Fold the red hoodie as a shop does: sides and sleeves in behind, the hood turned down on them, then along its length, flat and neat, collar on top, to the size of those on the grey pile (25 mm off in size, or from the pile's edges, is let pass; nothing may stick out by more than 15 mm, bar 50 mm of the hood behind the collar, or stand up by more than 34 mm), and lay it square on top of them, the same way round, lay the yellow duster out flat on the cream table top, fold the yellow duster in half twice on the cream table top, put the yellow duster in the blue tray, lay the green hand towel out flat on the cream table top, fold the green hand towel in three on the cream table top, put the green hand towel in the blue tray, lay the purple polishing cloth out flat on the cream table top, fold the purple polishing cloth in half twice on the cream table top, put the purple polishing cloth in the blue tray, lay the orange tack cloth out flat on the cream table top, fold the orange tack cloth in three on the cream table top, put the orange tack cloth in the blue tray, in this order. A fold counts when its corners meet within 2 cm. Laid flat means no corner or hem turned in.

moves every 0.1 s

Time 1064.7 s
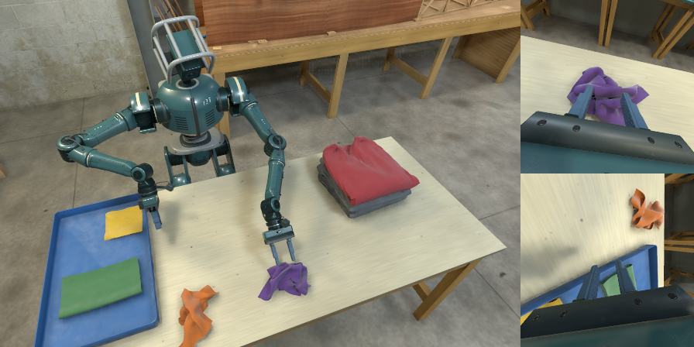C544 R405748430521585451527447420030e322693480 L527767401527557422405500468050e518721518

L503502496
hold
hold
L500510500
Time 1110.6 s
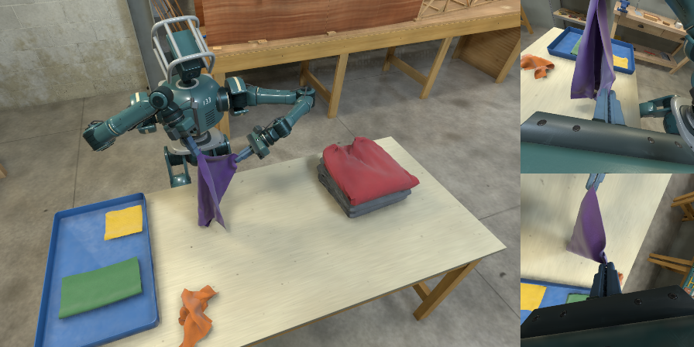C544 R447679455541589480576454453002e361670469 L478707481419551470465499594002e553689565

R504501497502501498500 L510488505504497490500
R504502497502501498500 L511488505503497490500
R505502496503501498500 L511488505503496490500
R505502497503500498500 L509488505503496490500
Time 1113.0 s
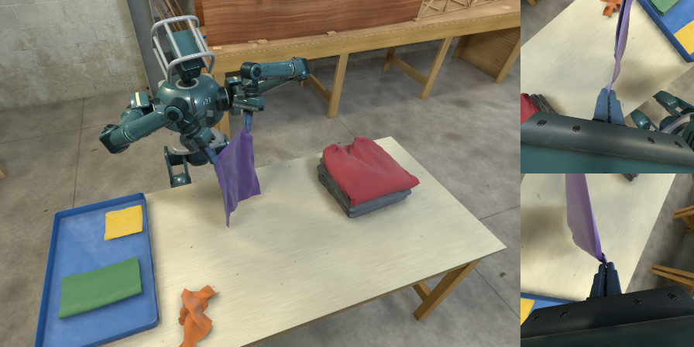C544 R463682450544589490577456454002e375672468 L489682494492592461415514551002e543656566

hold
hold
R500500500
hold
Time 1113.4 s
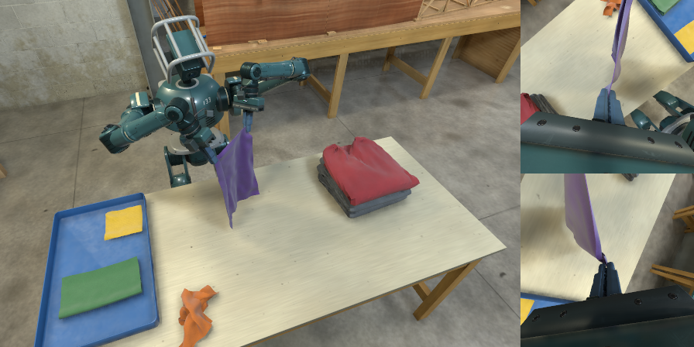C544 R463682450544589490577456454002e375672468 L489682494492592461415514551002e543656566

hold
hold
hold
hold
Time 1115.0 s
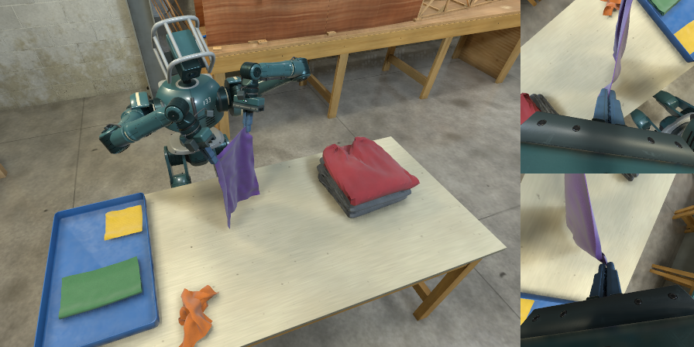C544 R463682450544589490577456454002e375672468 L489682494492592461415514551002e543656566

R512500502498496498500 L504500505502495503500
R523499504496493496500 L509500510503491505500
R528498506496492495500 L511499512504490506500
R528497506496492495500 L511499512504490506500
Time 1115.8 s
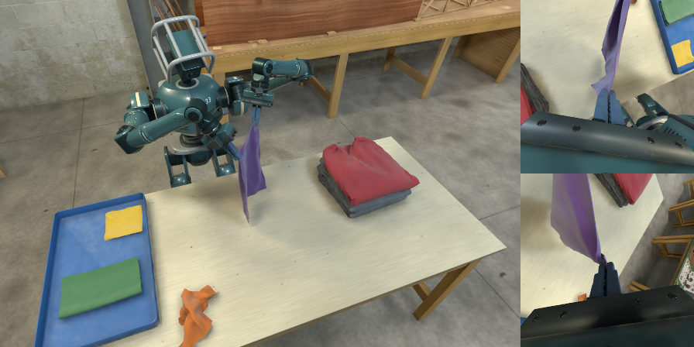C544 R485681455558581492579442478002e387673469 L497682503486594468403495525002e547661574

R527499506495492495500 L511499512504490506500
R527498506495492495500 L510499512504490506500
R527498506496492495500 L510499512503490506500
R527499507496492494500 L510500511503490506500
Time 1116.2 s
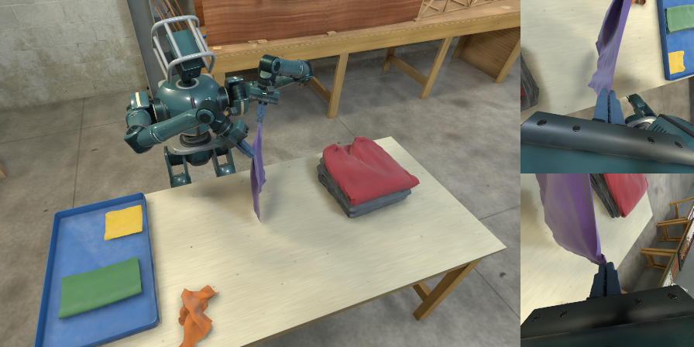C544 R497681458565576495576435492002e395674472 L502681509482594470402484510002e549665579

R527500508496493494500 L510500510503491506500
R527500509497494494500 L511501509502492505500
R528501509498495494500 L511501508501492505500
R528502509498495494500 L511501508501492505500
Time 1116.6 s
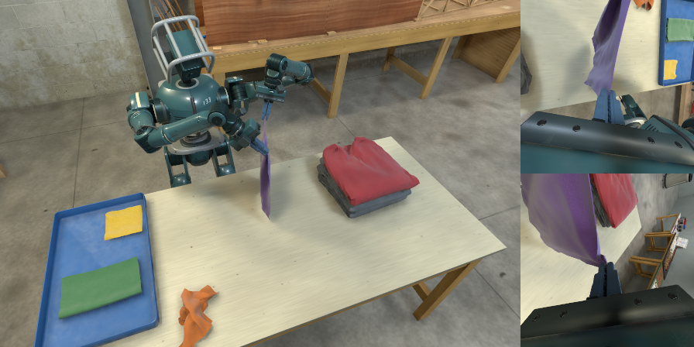C544 R507681461571571497571429500002e402676474 L506682512479593470403477498002e551669584

R527501508497495494500 L510500508501492505500
R527500508497495493500 L510500507501492506500
R526501510498495493500 L511501507501492506500
R525501510498495494500 L511502507501491505500
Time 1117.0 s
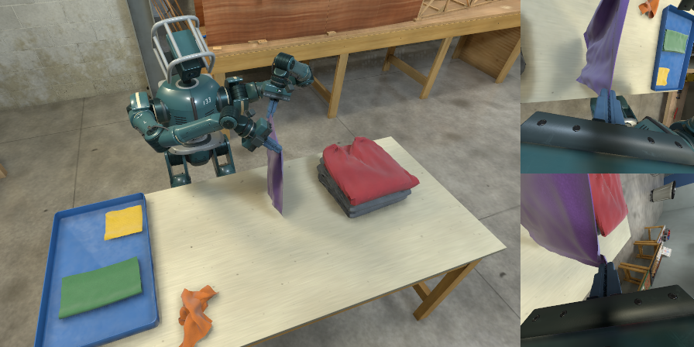C544 R521682466578563502562422509002e410679478 L511682516474591468407468484002e552675589

R525501510497495494500 L511502507501491505500
R526501511497495494500 L511502508501492505500
R526501510498495494500 L511501508501492505500
R525501509498495494500 L511501507500493505500
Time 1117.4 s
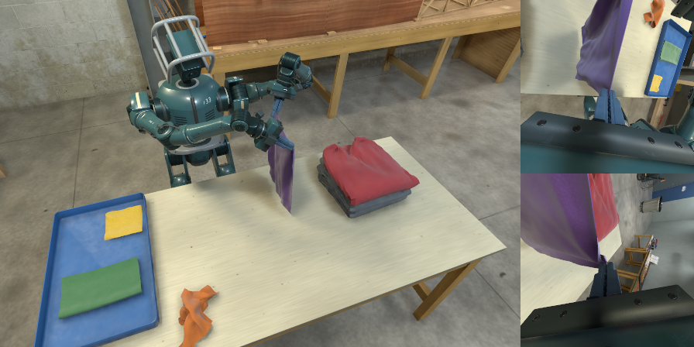C544 R532682471583556506554418517002e418680483 L516683519471589465412461472002e552680593

R515501506 L507501504500496503500
hold
hold
hold
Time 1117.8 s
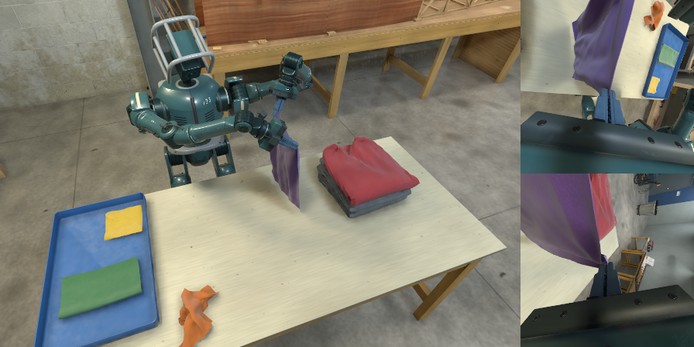C544 R534682472584554507552417518002e421681486 L517683520470589465414459470002e552682595

hold
hold
R500500500
hold
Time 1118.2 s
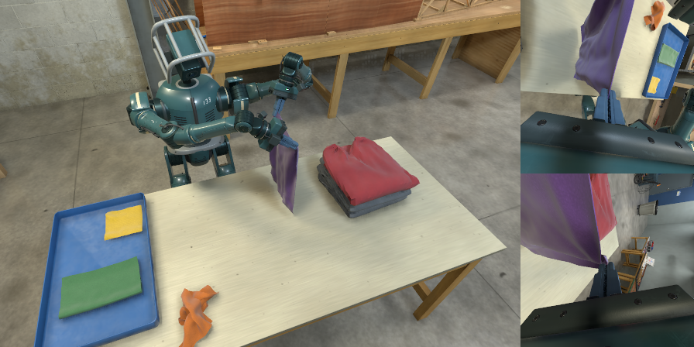C544 R534683472584554507552417518002e421681486 L517683520470589465414459470002e552682595

hold
hold
hold
hold
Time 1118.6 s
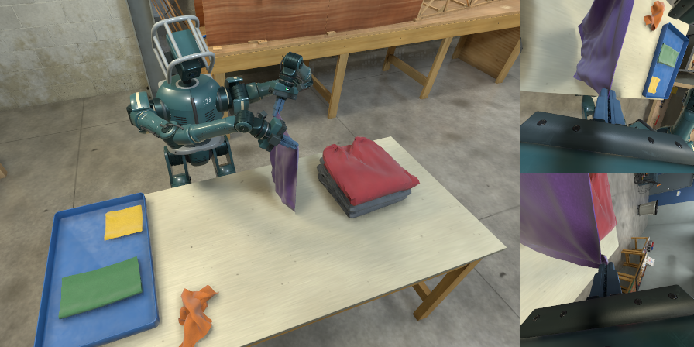C544 R534682472584554507552417518002e421681486 L517683520470589465414459470002e552682595

hold
hold
hold
hold
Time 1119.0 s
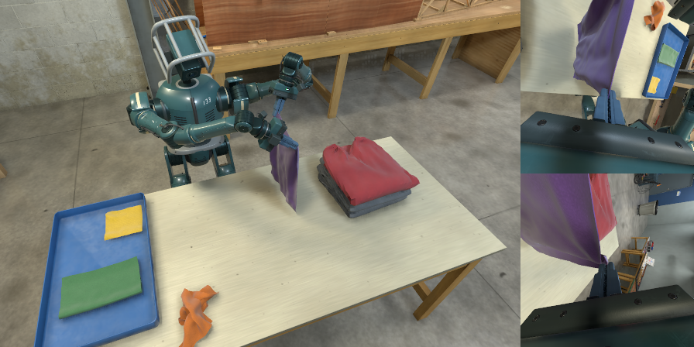C544 R535682472584554507552417518002e421681486 L517683520470589465414459470002e552682595

hold
hold
hold
hold
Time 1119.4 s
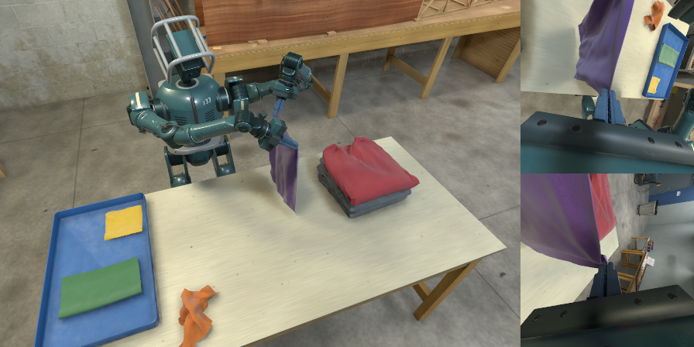C544 R535682472584554507552417518002e421681486 L517683520470589465414459470002e552682595

hold
hold
hold
hold
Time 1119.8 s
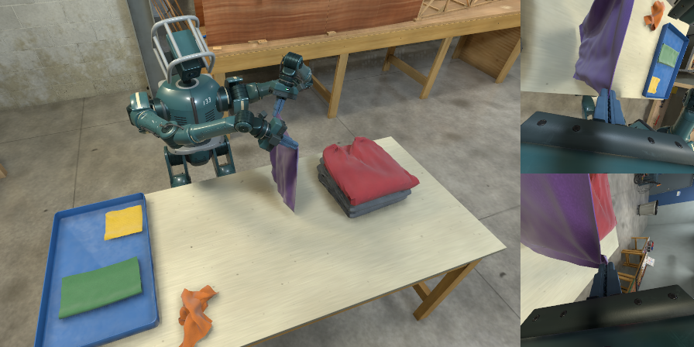C544 R535682472584554507552417518002e421681486 L517683520470589465414459470002e552682595

hold
hold
hold
hold
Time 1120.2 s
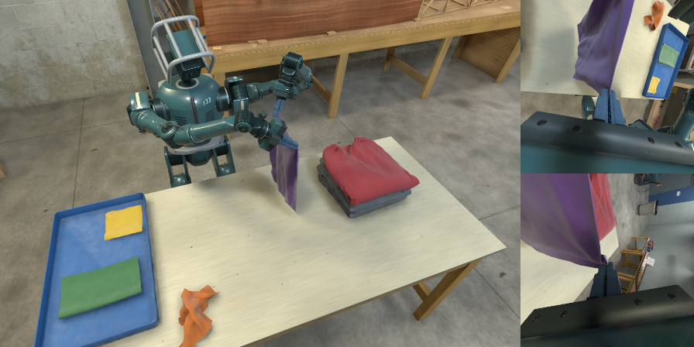C544 R535682472584554507552417518002e421681486 L517683520470589465414459470002e552682595

hold
hold
hold
hold
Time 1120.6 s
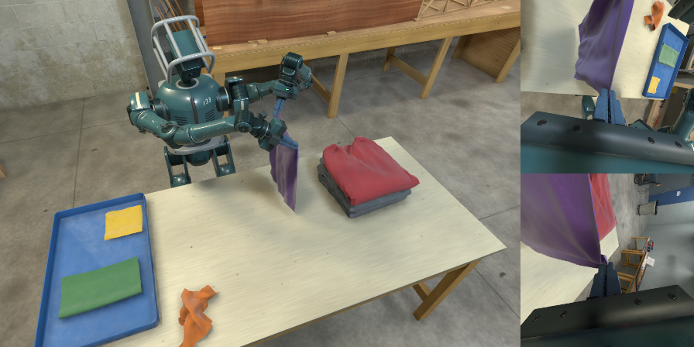C544 R534682472584554507552417518002e421681486 L517683520470589465414459470002e552682595

hold
hold
hold
hold
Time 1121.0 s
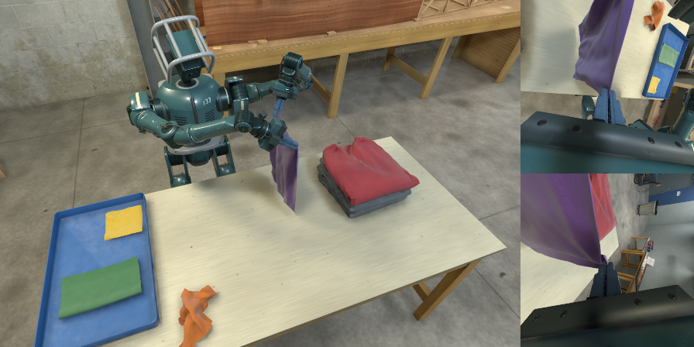C544 R534682472584554507552417518002e421681486 L517683520470589465414459470002e552682595

hold
hold
hold
hold
hold
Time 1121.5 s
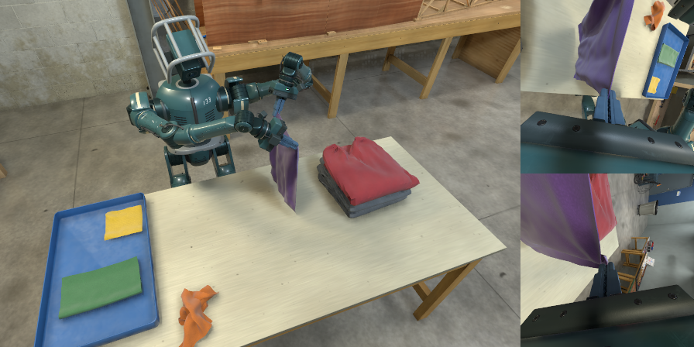C544 R535682472584554507552417518002e421681486 L517683520470589465414459470002e552682595

R501505499500499500500 L500505500
R502511499 L500511499
R502514499 L500513498
R501513498500499500500 L499512498
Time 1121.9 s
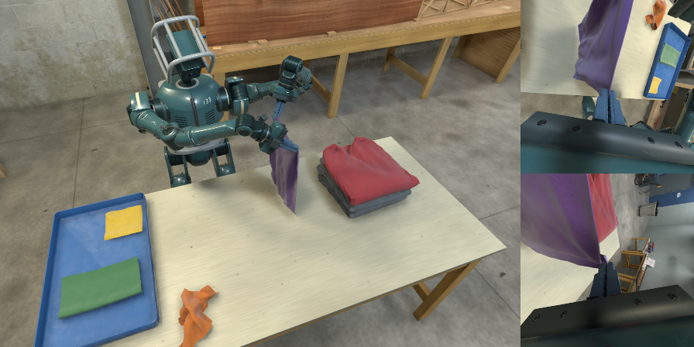C544 R535686471584554508552417518002e421683485 L517687520470589465414459470002e553684596

R500513498 L499512498500499500500
R499513498500499501500 L498512498
R494510497500499502500 L494510498501500500500
R488508496500499502500 L489507497501500499500
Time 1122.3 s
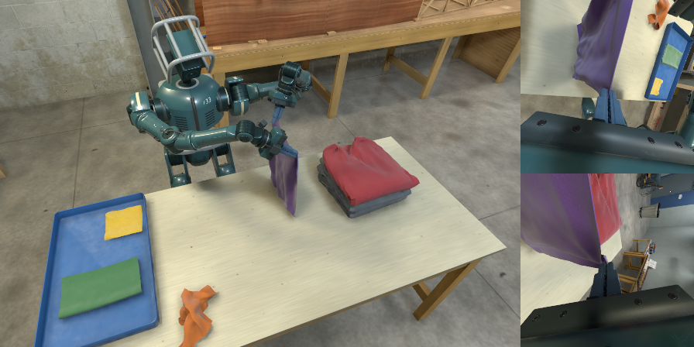C544 R534692470583555509553417519002e420686484 L516692519471589465414460469002e553686596

R485506494500499502500 L485506495501500498500
R485506494500499502500 L484506494502501498500
R486506495500499503500 L485506495502501498500e499488493
R485506495500499503500 L486505496502500498500
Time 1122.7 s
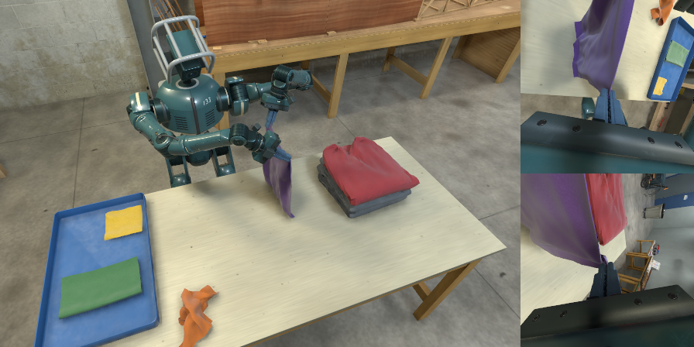C544 R528695468581558510556419520002e415688479 L509695516473591468412463469002e553682593

R485505496500499502500 L486505497
R486506495500499502500 L486507496502500499500
R487508495500499503500 L487508496502501498500
R488510495500499503500 L488510496502501497500
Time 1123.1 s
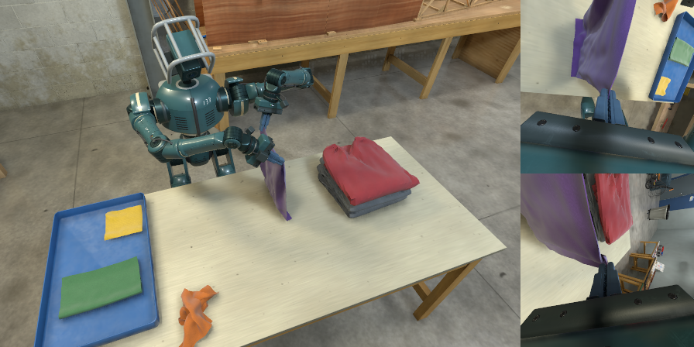C544 R521697466578561511558421521002e410690476 L503698515476592471411467469002e552677589

R488511496500498503500 L488510496502500497500
R488510496500498503500 L488510496502500497500
R488510496500499503500 L489510496502500497500
R488511496500499503500 L489510497502500498500
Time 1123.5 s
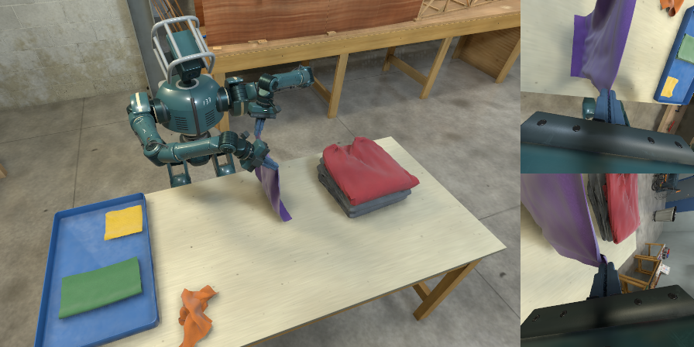C544 R516702464575565513561424522002e406692474 L498702513480594474410472468002e552673585

R488511496500499503500 L488510497502500498500
R488511496500498503500 L487510495502501497500
R488512495500499503500 L488511495502501497500
R488512496500499503500 L489513496502500498500
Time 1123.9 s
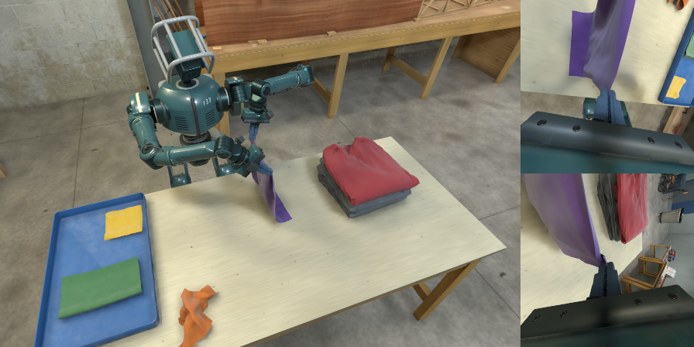C544 R511707462572568514564427523002e402694472 L492707511484596477408477468002e551669578

R489513497500499503500 L489513497501500498500e496490489
R489513498500499503500 L489513497501500498500
R489513497500499503500 L490513497502500498500
R490513496501499503500 L490513497502500498500
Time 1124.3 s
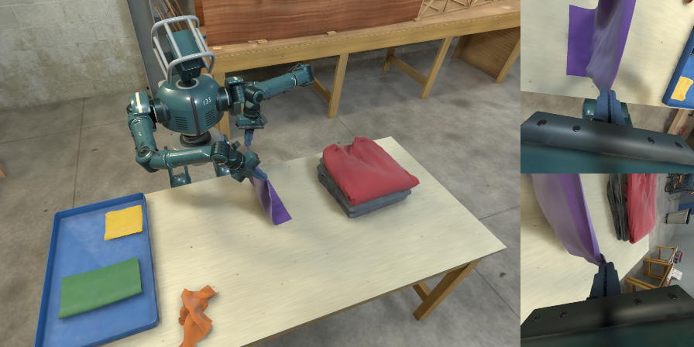C544 R506713460569571515567430524002e399697470 L488713509487597479408480467002e549665573

R491513497501499502500 L490512497502500498500
R490513497500499502500 L490512497501500497500
R490513496500499503500 L489512497501500497500
R490513496500499503500 L489512498502500498500
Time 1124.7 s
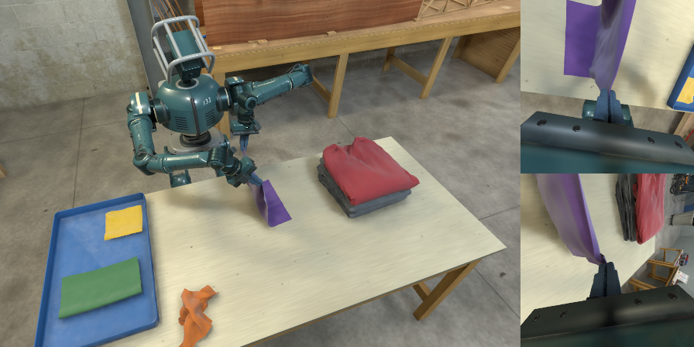C544 R501719459566573517569432524002e396699469 L483719508491598482407485467002e546662565

R490513496500499502500 L490513498502500498500
R490514497500499502500 L490514497502501497500
R490514497500499502500 L491513496502501497500
R490513496500499502500 L491513497502500497500e489492483
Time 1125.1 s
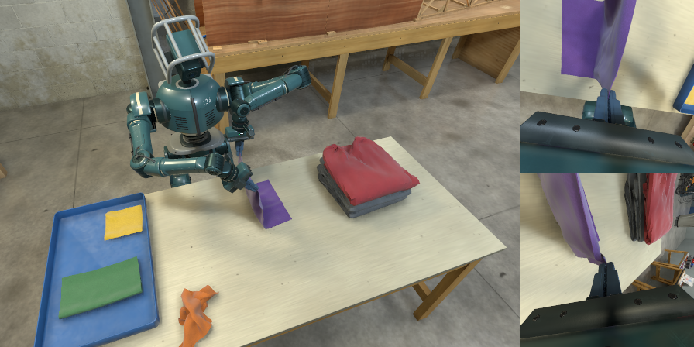C544 R497725457563575518571434525002e392702468 L479725506494599485406490467002e543660557

R490513497501499502500 L491513497502500497500
R490514498501499502500 L491512497502500497500
R490514497500499502500 L491512497502500497500
R490514497500499503500 L491513497501500497500
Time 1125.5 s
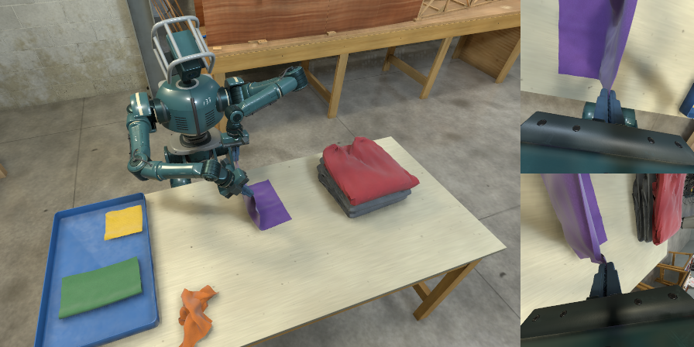C544 R493731456561577519573436526002e389705468 L475730505499599488406495467002e538657548

R490514497 L491514497502500497500
R492512497501499502500 L492513498502500497500
R495507498 L495508499
hold
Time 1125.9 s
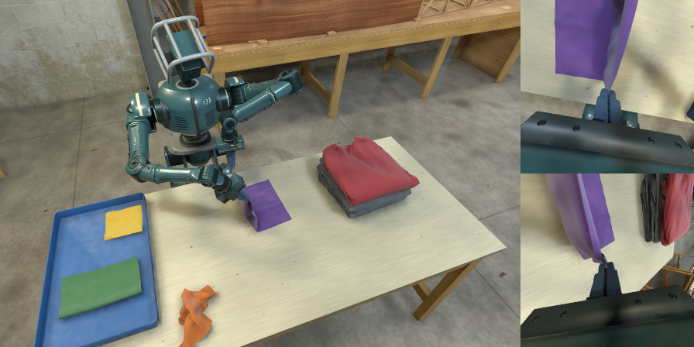C544 R489736455558579521574438526002e387707467 L471736504503600491406500467002e533657541

hold
hold
hold
R500500500
